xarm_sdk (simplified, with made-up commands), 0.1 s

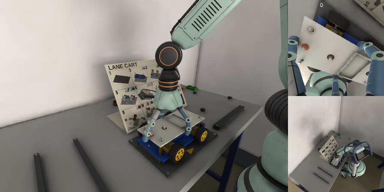R 254 153 71, -1 -4 -100, -1 -100 4, 140, tips 0 -99 137, 59 33 145, -60 32 145. Base. Camera -20 488 360, 71 -60 -37, -64 -77 0
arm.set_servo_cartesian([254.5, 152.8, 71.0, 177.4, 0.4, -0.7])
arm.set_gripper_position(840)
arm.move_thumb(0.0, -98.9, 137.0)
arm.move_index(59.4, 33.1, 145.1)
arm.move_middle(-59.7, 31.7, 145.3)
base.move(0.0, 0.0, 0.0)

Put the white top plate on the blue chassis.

arm.set_servo_cartesian([254.5, 152.8, 67.8, 177.3, 0.4, -0.7])
arm.set_gripper_position(749)
arm.move_thumb(0.0, -97.3, 138.0)
arm.move_index(38.1, 28.9, 146.1)
arm.move_middle(-40.2, 26.7, 146.5)
base.move(-0.1, 0.0, 0.0)
